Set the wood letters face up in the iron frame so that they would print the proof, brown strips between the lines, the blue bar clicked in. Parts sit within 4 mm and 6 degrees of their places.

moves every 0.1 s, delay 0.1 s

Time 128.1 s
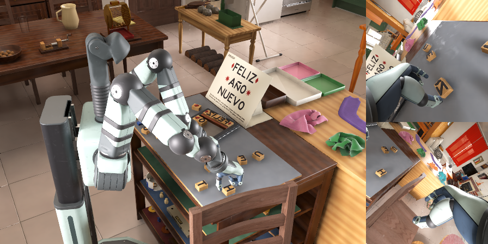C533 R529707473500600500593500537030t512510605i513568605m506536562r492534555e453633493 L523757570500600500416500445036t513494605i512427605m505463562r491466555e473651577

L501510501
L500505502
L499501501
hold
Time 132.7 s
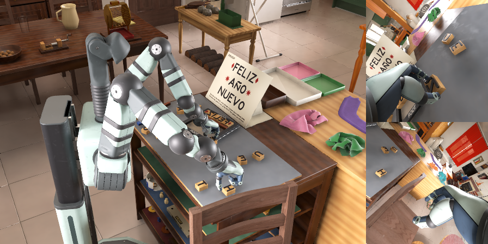C533 R529707473500600500593500537030t512510605i513568605m506536562r492534555e453633493 L526753600500600500420500440024t513486604i513436606m505462552r491464547e471649604

L498501561501495500500e488508543
L500500561500495500500
L501500561500495500500
L501502554500496500500
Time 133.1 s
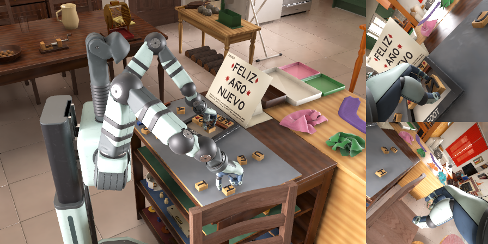C533 R529707474500600500593500537030t512510605i513568605m506536562r492534555e453633493 L526754626500600500424500435024t513486604i513436606m505462552r491464547e465652622

L501503545501497500500
L500503531501498499500
L499503518
L499506507500499500500
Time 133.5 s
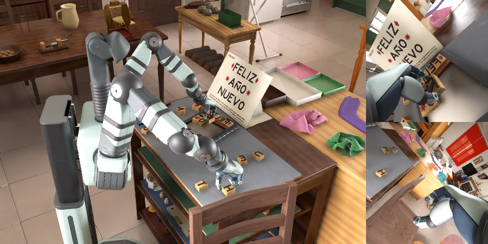C533 R529707474500600500593500537030t512510605i513568605m506536562r492534555e453633493 L527755646500600500427500431024t513486604i513436606m505462552r491464547e461656632

L499508500
L499506498
L499502498
L499500498
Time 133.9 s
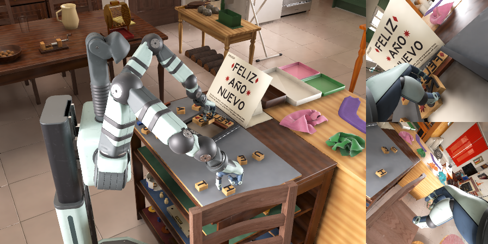C533 R529707474500600500593500537030t512510605i513568605m506536562r492534555e453633493 L527758648500600500428500431024t513486604i513436606m505462552r491464547e463658633

hold
hold
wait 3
L499498498
hold
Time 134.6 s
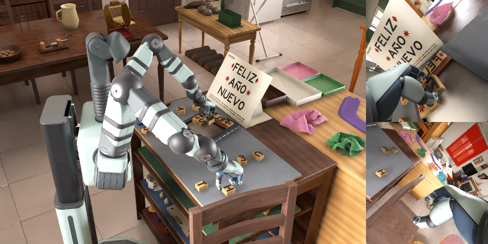C533 R529707474500600500593500537030t512510605i513568605m506536562r492534555e453633493 L527758647500600500428500431024t513486604i513436606m505462552r491464547e463658633

hold
hold
L497500498500500499500
L496502496500500498500
L496506497
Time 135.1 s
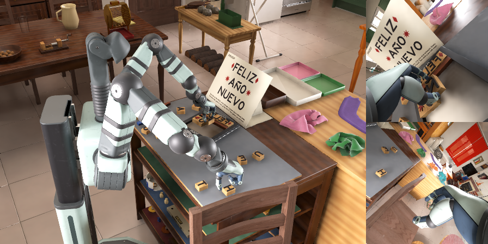C533 R529707474500600500593500537030t512510605i513568605m506536562r492534555e453633493 L527758647501600500428501431024t513486604i513436606m505462552r491464547e463657633

L497510499
L498511500
L499510500
L497506501
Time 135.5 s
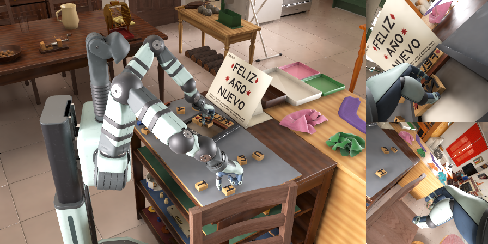C533 R529707474500600500593500537030t512510605i513568605m506536562r492534555e453633493 L526763646501600500428501431024t513486604i513436606m505462552r491464547e464659634

L495503503
L496503502
L498504501t502487498
L499503500
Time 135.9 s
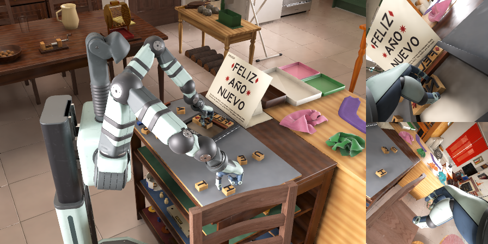C533 R529707474500600500593500537030t512510605i513568605m506536562r492534555e453633493 L525765647502600500428501431024t513486604i513436606m505462552r491464547e464661635

hold
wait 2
Lt500493499i500506499
Lt499500500i500501500
Lt500501500i500499500
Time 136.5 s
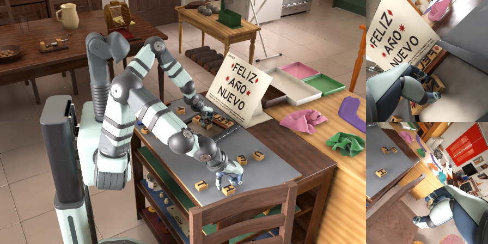C533 R529707474500600500593500537030t512510605i513568605m506536562r492534555e453633493 L525765647502600500428501431024t514486605i513436606m505462552r491464547e465661635

hold
Lt500501500i500499500
Li500499500
Lt500504500i500496500
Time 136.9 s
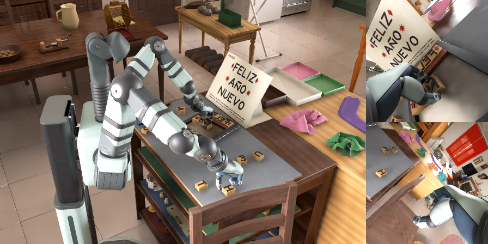C533 R529707474500600500593500537030t512510605i513568605m506536562r492534555e453633493 L525765647502600500428501431027t513488605i513435606m505462552r491464547e465661635

Lt500503500i500497500
Lt500501500m500501503r500501502
Lm500501506r500502505
L499493500m500502506r501502505
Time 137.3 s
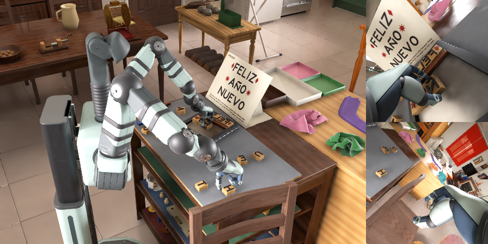C533 R529707474500600500593500537030t512510605i513568605m506536562r492534555e453633493 L525765647502600500428501431031t513491605i513431606m505462553r491464547e465661635

L499482500t499500500m500500506r500501505
L496473503500502500500t499501500i500499500m500500504r500500504
L491469509500505500500
L481474521500512500500t500502500i500498500m500500502
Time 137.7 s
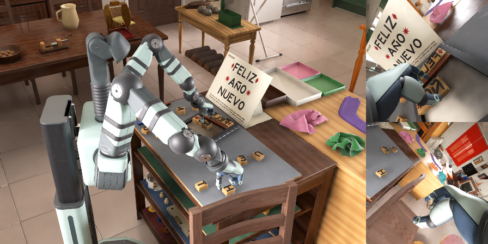C533 R529707474500600500593500537030t512510605i513568605m506536562r492534555e453633493 L524759648501600500427501431030t513490605i513431606m505464561r491466554e461658635

L470486535500519501500m500500501r500500501
L462497543499524501500t500502500i500498500e441508531
L459500544500527500500e454504516
L459499544501527500500t500502500i500498500e474497503
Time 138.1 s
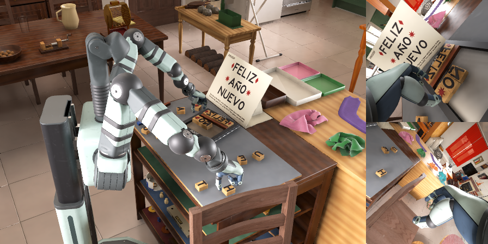C533 R529707474500600500593500537030t512510605i513568605m506536562r492534555e453633493 L513752661501600499413500451033t513492605i513429606m505464562r491466555e439656645

L460497545501526500500t500502500e491498500
L467502537501522500500e504505504
L476513526501516500500e513512508
L485518515500510500500e515514509
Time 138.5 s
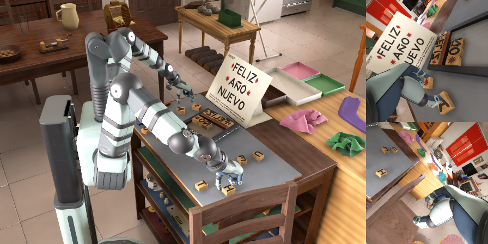C533 R529707474500600500593500537030t512510605i513568605m506536562r492534555e453633493 L499752678501600500402500482035t513494605i512428606m505464562r491466555e433656646

L493516506e512512506
L497510500e509507503
L498505497e508503500
L498501497
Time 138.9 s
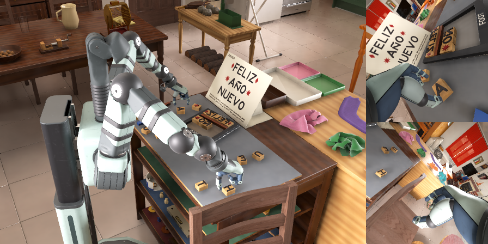C533 R529707474500600500593500537030t512510605i513568605m506536562r492534555e453633493 L494760684500600499400500495036t512494605i512427606m505464562r491466555e438661649

hold
hold
hold
L499508499e509505501
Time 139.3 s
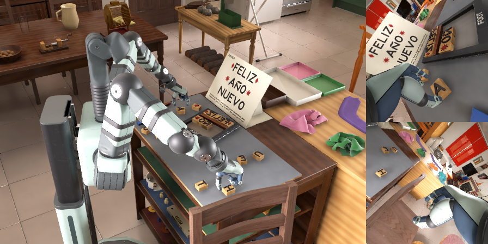C533 R529707474500600500593500537030t512510605i513568605m506536562r492534555e453633493 L494760683500600500400500495036t512494605i512427606m505464562r491466555e439661649

L498516499501500501500e515509503
L497517499e511510505
L498513499e505509505
L498507499
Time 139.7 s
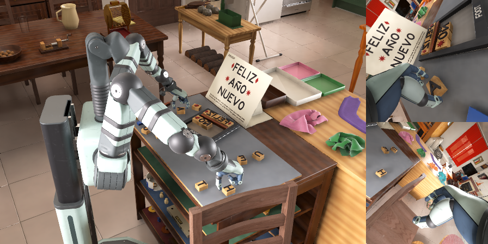C533 R529707474500600500593500537030t512510605i513568605m506536562r492534555e453633493 L493765683499600500400499495036t512494605i512427606m505464562r491466555e443664650

L498502499
hold
Lt500499500
Lt500495500i500504500
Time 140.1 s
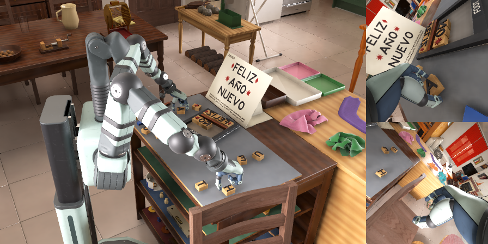C533 R529707474500600500593500537030t512510605i513568605m506536562r492534555e453633493 L493768683500600500400500495036t512494605i512427606m505464562r491466555e443665651

Lt500492500i500507500
Lt500490500i500510500
Lt500498500i500502500
Lt501494499i501506499m500500499r500500499
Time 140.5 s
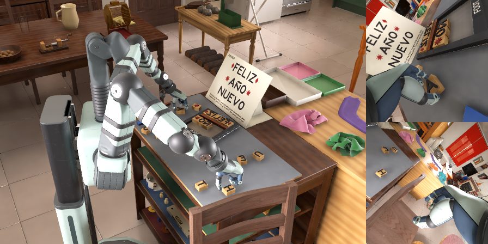C533 R529707474500600500593500537030t512510605i513568605m506536562r492534555e453633493 L493768683499600500400499495026t513487605i512434606m505464562r491466555e443665651

Lt501489498i501511498m500500497r500500497
Lt501488498i501512498
Lt500487498i501513498m500500497
Lm500500497r500500498
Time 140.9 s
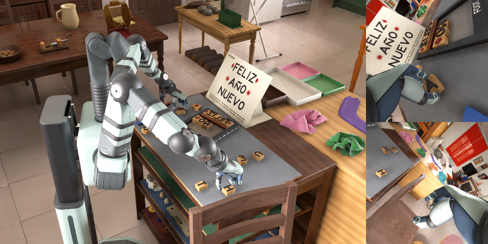C533 R529707474500600500593500537030t512510605i513568605m506536562r492534555e453633493 L493768683499600500400499495023t513485604i513435605m505464560r491466553e443665651

Lr500500498
Lt501487498m500500497r500500498
hold
L500497499m500500498r500499498
L500487498m500500498
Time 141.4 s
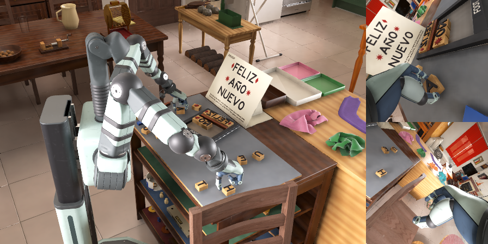C533 R529707474500600500593500537030t512510605i513568605m506536562r492534555e453633493 L493768683499600500400499495023t512485604i513436605m505463556r491466551e443665651

L502476497500499500500
L505467492500497500500m500499498r500499498e507477480
L510465485500494500500e513474473
L521474474500488500500e518475469
